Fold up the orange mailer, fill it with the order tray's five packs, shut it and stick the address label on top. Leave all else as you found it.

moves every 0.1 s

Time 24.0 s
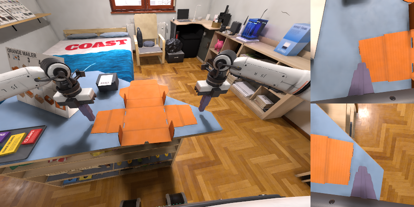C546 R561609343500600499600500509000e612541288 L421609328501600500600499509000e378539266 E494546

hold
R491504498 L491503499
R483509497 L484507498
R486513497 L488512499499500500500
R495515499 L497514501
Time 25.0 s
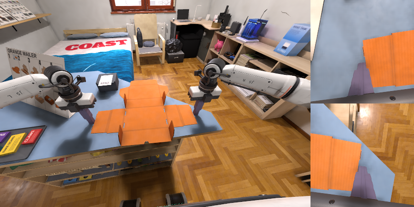C546 R555616342501600499600499508000e608544290 L418615329500600499600500510000e378541266 E494546

L505501501
R499503501 L508501502
R505503502 L513501503
R510503503 L518502503
R512503503 L519502503
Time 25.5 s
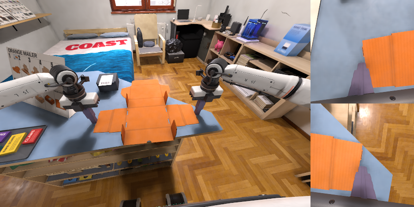C546 R558616343500600500600500509000e610544290 L421615329499600499599501510000e380541268 E494546

R509503502 L516502503
R504503501499500501500 L511502502
R501500501499500503500
R499497501499500506500 L507502500
R498494501499500510500 L506502500
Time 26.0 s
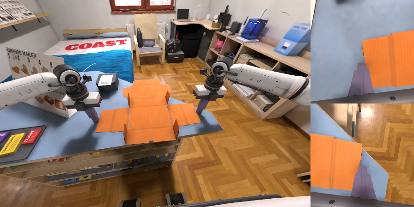C546 R560615343494600498599506508000e611544287 L424615330499600499599501510000e380541269 E494546

R497492500499500513500
R496492500499500513500
R495492500499500513500
R493491500499499513500
R491491500499499514500
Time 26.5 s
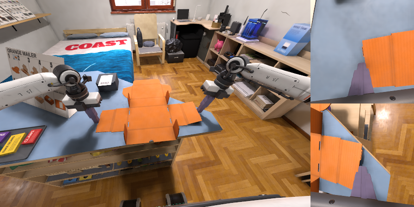C546 R559611343471596496595529508000e617545282 L424615330499600500600501510000e380541269 E494546

R487492500499500514500
R483494499499500513500
R479497498499499511500
R475500497499499509500
R475504497499500507500
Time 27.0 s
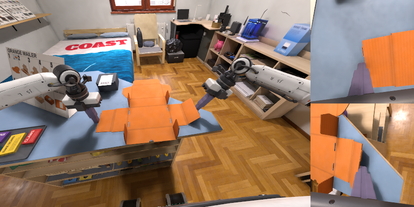C546 R552609343455589495589545508000e618547280 L424615330499600500600501510000e381541269 E494546

R481503498499500505500
R484501498499500501500
R487500499500500497500
R493500500501500497500
R501500501
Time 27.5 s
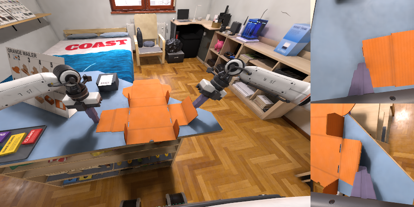C546 R546610342455589495589546507000e617548282 L424615330499600500600501510000e381541269 E494546

R512500502500500502500
R522500503e508495492
R529500503500500497500 L504502500500500499500
R529498503501500491500
R518499502501500492500
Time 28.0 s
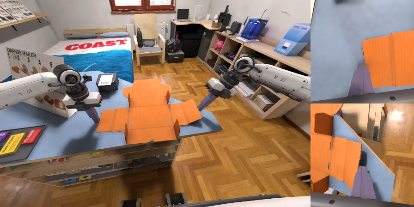C546 R557609344458591495591542508000e619545279 L424615330500600500599500510000e381541269 E494546

hold
hold
hold
R506489501500500492500
R510478502501500485500
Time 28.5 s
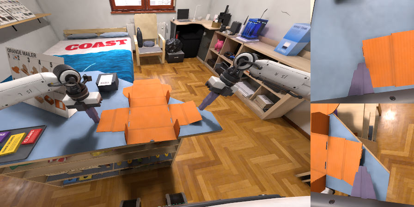C546 R561606344468595496594532508000e619543280 L424615330500600500599500510000e380541269 E494546

R501470501502500485500
R489470499501501488514
R477477496496508494509
R468487494492516501517
R462495493491521504500
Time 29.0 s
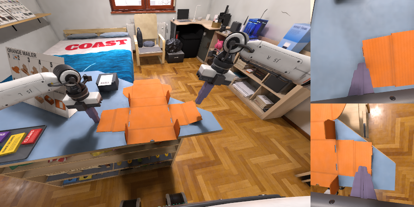C546 R550594342479598493597520490008e612538288 L425615330500600500599500510000e381541269 E494546

R460498492490524504525
R459498492490524505500
R459497494490524505521
R459498494490524505500e485500511
R458498495490524505509e487499509
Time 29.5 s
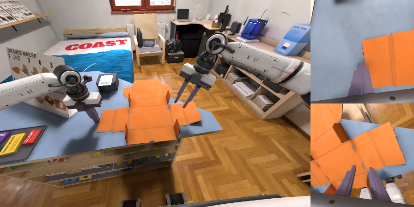C546 R527593338467593488580521444043e604539294 L425616330500600500599500510000e381542269 E494546

R458499495490524505500
R459499496490524505509
R459499496490524505500
R459500496490524505509
R459501495490524505500
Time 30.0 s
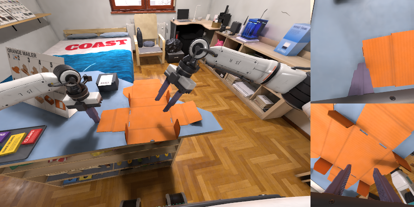C546 R504592335453588489545512411061e596541299 L425615330500600500599500510000e381542270 E494546

R459502495490524505509
R460504495490524505500
R463509495491522504500
R475520497494515503500
R488529499497507502500
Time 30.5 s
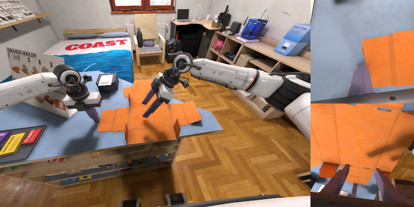C546 R486599332444583494510499400070e589545302 L425615330500600500600500510000e381542270 E494546

R497533500
R500532501
R501520501
R501507501
hold
hold
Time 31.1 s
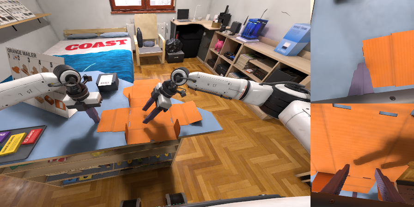C546 R485609333444583494509499400070e588551301 L425615330500600500600500510000e381542269 E494546

R497509502
R495517504
R496519502
R499516501
R500517500 L500502501
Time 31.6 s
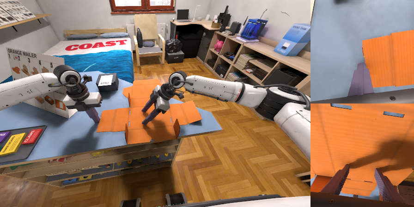C546 R484614334443582495509500400070e587554302 L424615330500600500599500510000e380542270 E494546

R500518500 L499502503
L501501503
L502501503
L503501503
L503501503500500499500
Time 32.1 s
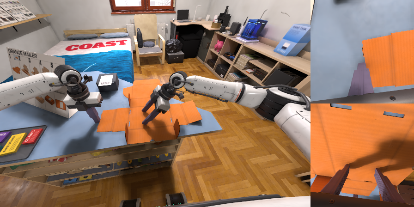C546 R484614334443582494509499400070e587554302 L425615331500600499600500510000e381542271 E494546

L502498503501500496500
L502495503501500493500
L503493503501500490500
L503492503502500487500
L504492503502500486500
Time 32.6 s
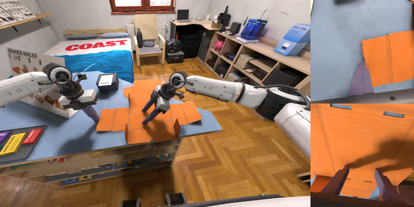C546 R484613334443582494509499400070e587554302 L425612331513599501599487510000e377542266 E494546

L504492503501500487500
L505492503501500487500
L507492503502500486500
L512493504502500486500
L516496504502500488500e497501495
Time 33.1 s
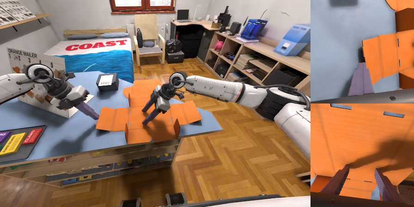C546 R484614334443582494509499400070e587554302 L427608331536593503593464510000e373544260 E494546

L519499505501500490500
L522503505501500491500
L519505504501500493500
L517504503500500495500
L515503503500500499500
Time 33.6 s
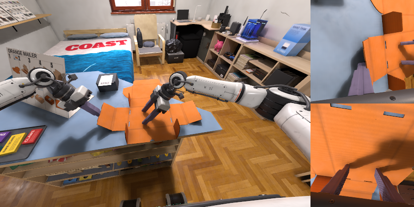C546 R484614334443582494509499400070e587554302 L436608332549587505587451509000e374546260 E494546

L511501503500500503500
L505501502499500504500
L498502501499500501500
L488502500500500498500
L480502499500500497500
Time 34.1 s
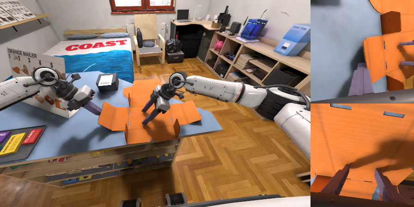C546 R484613334443582494509499400070e587554301 L436608332547588505588453509000e374546261 E494546

L478505499500500498500
L480509498500500498500
L485508494500500495500
L490505489501500491500
L492503486501500489500
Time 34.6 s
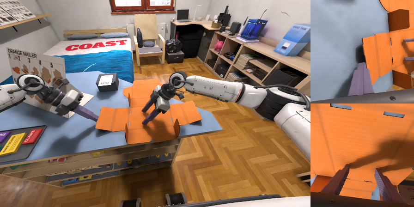C546 R484613334443582494509499400070e587554301 L427610328555584506583445508000e370547253 E494546

L493502486501500489500
L494503485501500489500
L495502487501500489500e495510482
Re497502501 L496502493500500493500e498510488
L498502499e500505497
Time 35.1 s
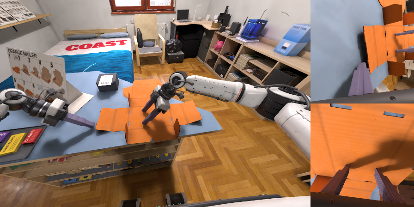C546 R484613334443582494509499400070e587553302 L424611321569572508572431507000e367551243 E494546

hold
hold
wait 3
L499503502
hold
hold
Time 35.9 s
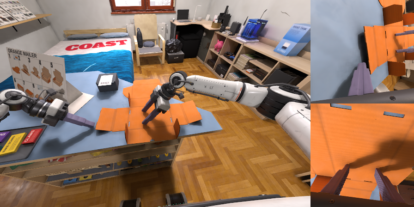C546 R484613334443582494509499400070e587553302 L424611321569572507571430507000e367551243 E494546

L500502502
hold
L503503502
L511505502
L519506503
L521504504
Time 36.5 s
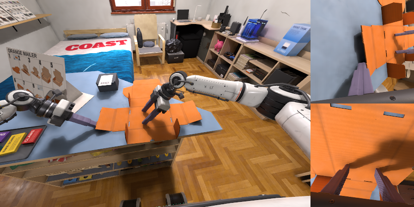C546 R484613334443582494509499400070e587553302 L429612322569572507571430507000e367552245 E494546

L521501504
L522500504
L520497504
L513490503
L510483503499500502500
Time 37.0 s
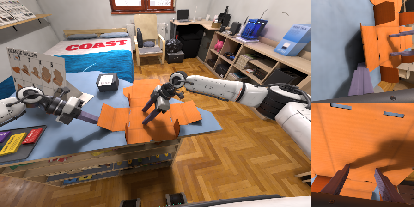C546 R484613334443582494509499400070e587553302 L439609323568573507572431508000e369553248 E494546

L513479504499500507500
L518478504499500510500
L523478504499501511500
L524481504498500509500
L526484504499500506500
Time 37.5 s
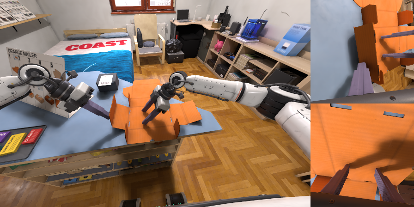C546 R484613334443582494509499400070e587553302 L449596324554584506583446509000e372547256 E494546

L528488504
L530493504
L529497504499500501500
L527501503499500502500
L520503503499500503500
